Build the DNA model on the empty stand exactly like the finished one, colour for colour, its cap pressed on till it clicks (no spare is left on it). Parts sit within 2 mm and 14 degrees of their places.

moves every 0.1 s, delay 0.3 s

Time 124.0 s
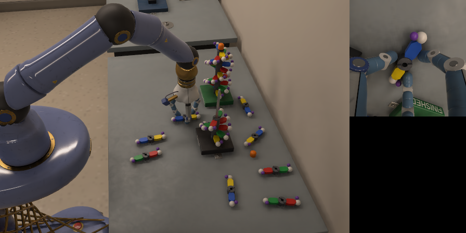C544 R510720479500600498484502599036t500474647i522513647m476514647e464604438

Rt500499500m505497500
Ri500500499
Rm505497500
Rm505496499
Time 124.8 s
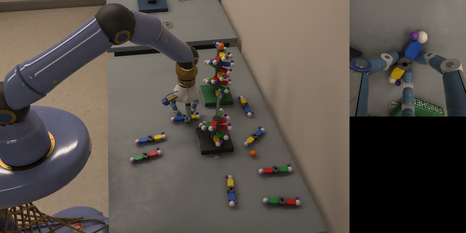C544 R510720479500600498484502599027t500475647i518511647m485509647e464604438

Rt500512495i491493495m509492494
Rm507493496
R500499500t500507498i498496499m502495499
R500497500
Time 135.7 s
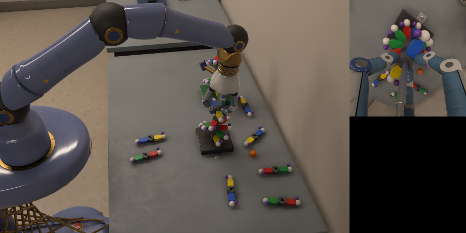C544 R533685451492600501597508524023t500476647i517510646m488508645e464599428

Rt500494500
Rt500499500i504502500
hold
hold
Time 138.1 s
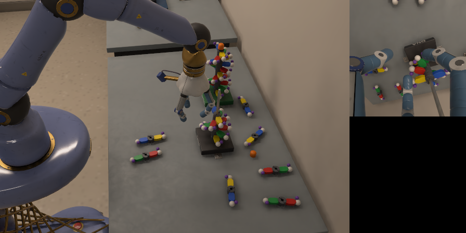C544 R510680440497600499563503578052t500466647i529517647m471517646e445577418

R486514498500482500500
R486515498500483500500
R485516497500483500500
R484517497500483500500
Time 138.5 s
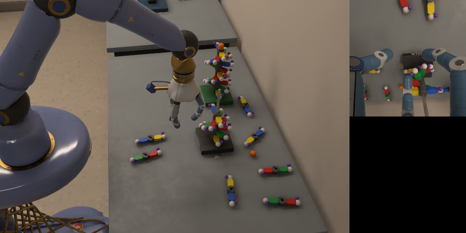C544 R504684439498600498541502591052t500466647i529517647m471517646e442575416

R482517497500483500500
R481517497500483500500
R479517498500483500500
R476517496500483500500
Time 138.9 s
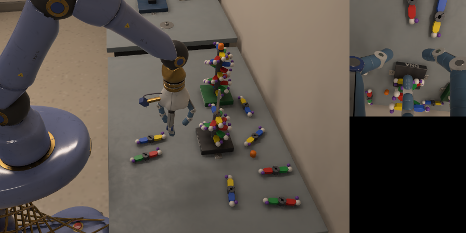C544 R498691438499600498516502599052t500466647i529517647m471517646e442575414

R473516495500483500500
R471516494500484500500
R472517495500486500500
R476520496500489500500
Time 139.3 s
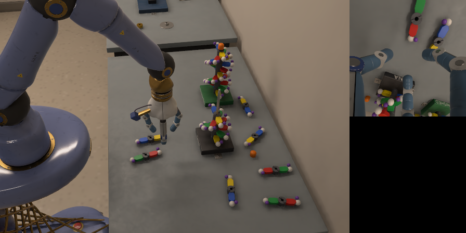C544 R490699436500600498490502599052t500466647i529517647m471517646e441574413

R482523497500492500500
R490524499500495500500
R497523500
R500519500
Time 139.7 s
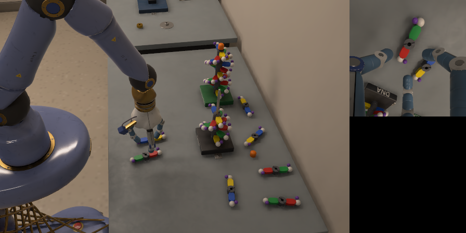C544 R479707434501600498469502595052t500466647i529517647m471517646e441574413

R500515500
R500511500
R501508500
R501504500
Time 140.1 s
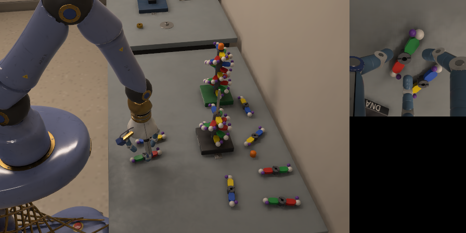C544 R476717434501600498465502594052t500466647i529517647m471517646e447579416

hold
hold
Rt500503500i498498500m502499500
Rt500506500i496497500m504498500
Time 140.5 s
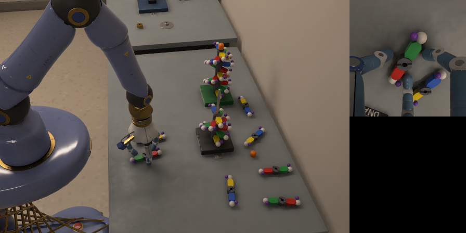C544 R476720434501600498465502594052t500466647i529517647m471517646e450581418

Ri496497500
Rt500506500i495498500m504498500
Rt500506500i495498500m504498500
Rt500506500i495498500m504497500
Rt500506500i496497500m504497500
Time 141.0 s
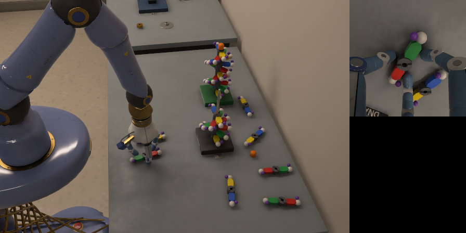C544 R476720434501600498465502594044t500471647i526515647m474515646e450581418

Rt500506500i496497500m504497500
Rt500501500i498499500m504497500
Rt500500499i500500499m505497500
Rm505497500
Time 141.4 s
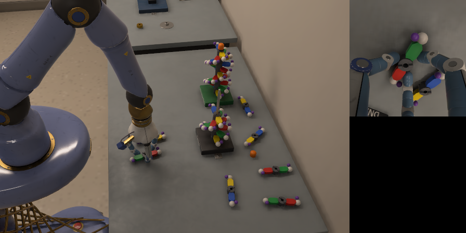C544 R476720434501600498465503594032t500477647i521513647m478513647e450581418

Rt500506498i496497498m503498498
Rt500511497i491494497m506496496
Rt500514495i486491494m510493494
Ri488491494m511491494
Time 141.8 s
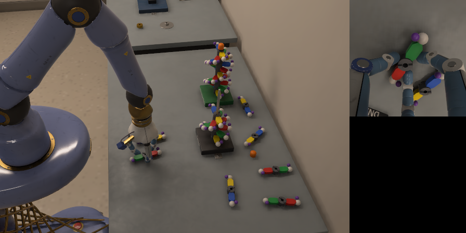C544 R476720434501600498465503594030t500477647i520513646m481511647e450581418

Rt500512495i491492495m511491494
Rt500513494i494492496m506493496
Rm504494497
R500498499i495491497
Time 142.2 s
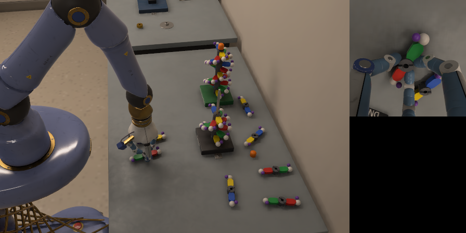C544 R476720434501600498465502594019t500480647i512511644m487510644e450581418

R500496499
R501494500
R501493501
R501492500i496490496
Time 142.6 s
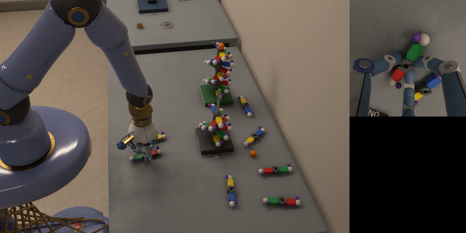C544 R476720434501600498465503594018t500480647i511511644m488510644e450581418

R501491499
R501491500
R501493500
R500496500
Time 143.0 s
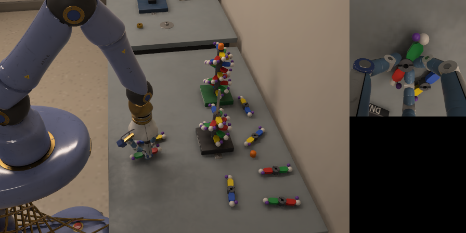C544 R477717434501600498465503594018t500480647i512510644m488510644e448579416

Ri496489496m503493498
hold
hold
R501495500500501501500
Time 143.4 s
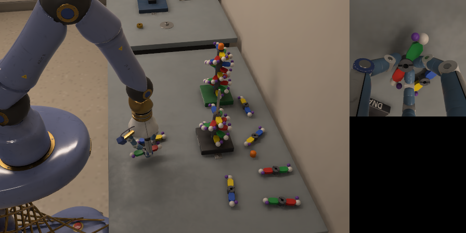C544 R477714434501600498465503594018t500480647i512510644m488510644e446578415

R501489501500503501500
R502483501500504500500
R504479502500506500500
R507474503500508501500i496489496m502493498
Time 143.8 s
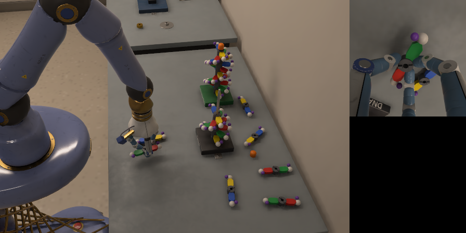C544 R477714434500600498466502594018t500480647i512510644m488510644e446577415

R511469504500510501500
R515465505499513501500
R518464506499515502500
R522464506499516502500
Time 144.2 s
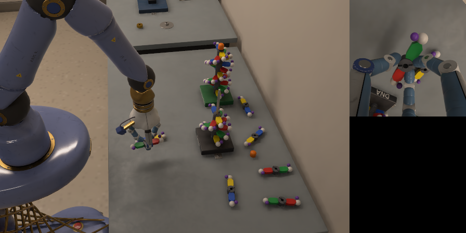C544 R479705435500600498474502597018t500480647i512509644m488510644e440573413

R525464505499516502500m501493498
R526466506499517501500
R528467507499518501500
R529469508499518501500
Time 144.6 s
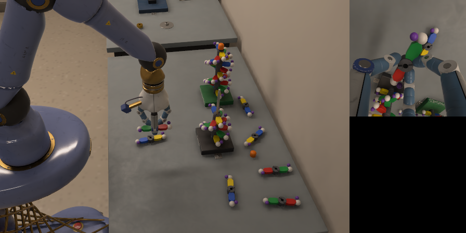C544 R486689437497600497495503600018t500480647i512509644m488510644e434570413

R530471509499518501500i497489496m500493499
R530473509498518501500
R529475509498518501500
R529477508498518501500
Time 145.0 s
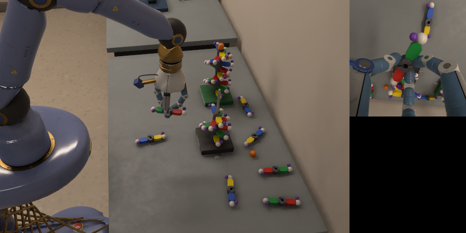C544 R497675440495600496521505598018t500480647i512509644m488510644e435570415

R529478508498517501500
R530483509499516501500
R531489510499514501500m500492498
R530496508498511500500
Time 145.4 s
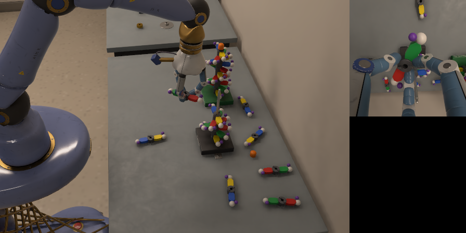C544 R509663444492600496546508589018t500480647i512509644m488510645e442575418

R528501508498508500500
R525503507499506500500
R521504505500505499500
R517504504i498491497m499492499
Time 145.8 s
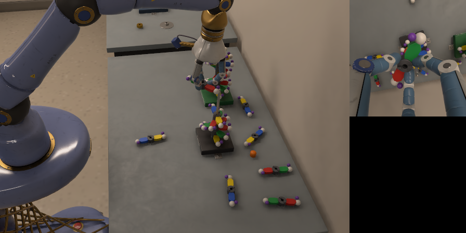C544 R521657448489599495563511577018t500479647i512508644m488510645e452584422

R513504504500501499500t500512495i499492498m498493500
R508505503t500511495i501494499m497495500
R504505501
R502502500
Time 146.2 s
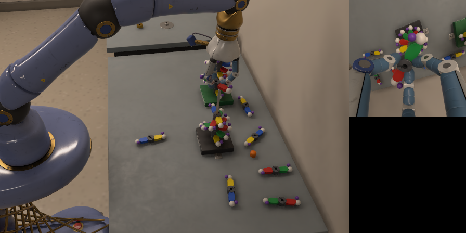C544 R530659451489599496568511572018t500479647i512508644m487510645e460593426

Rt500512495
R500500500
hold
hold
